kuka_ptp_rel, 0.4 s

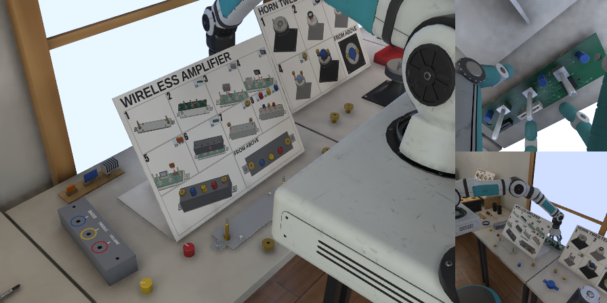R joints 23 78 50 0 51 -22, 703 -267 828, 0 0 -100, 100 -2 0, 78, tips 0 -47 147, 113 -37 129, 28 38 147, -28 38 147, -113 -37 129. Torso joints 800. Base. Camera -80 549 1505, 55 -60 -58, -73 -68 0

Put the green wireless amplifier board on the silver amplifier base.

PTP_REL {A1 0.01, A2 1.10, A3 -1.09, A4 -0.01, A5 0.17, A6 -0.05}
GRIP(78.7)
SET_middle({middle_x -1.0, middle_y 0.5, middle_z 0.2})
SET_ring({ring_x 1.0, ring_y 0.5, ring_z 0.2})
